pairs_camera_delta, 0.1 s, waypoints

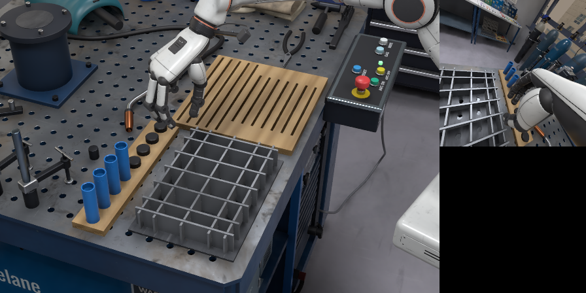R -89 -74 1607, 4 82 58, -87 32 -38, 42, tips 21 35 177, 34 98 178, 9 98 177, -14 58 93, -31 56 84. Base. Camera 1129, 0 -77 -63

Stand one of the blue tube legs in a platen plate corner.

position x=-28 y=+7 z=-7 rotation rx=+1.5 ry=+6.3 rz=+6.4 thumb thumb_x=+0 thumb_y=+0 thumb_z=+0 index index_x=+0 index_y=+1 index_z=+0 middle middle_x=+0 middle_y=+0 middle_z=+0 ring ring_x=+0 ring_y=+0 ring_z=+1 little little_x=+1 little_y=-1 little_z=+1 | base forward=+0 left=+0 turn_left=+0.0
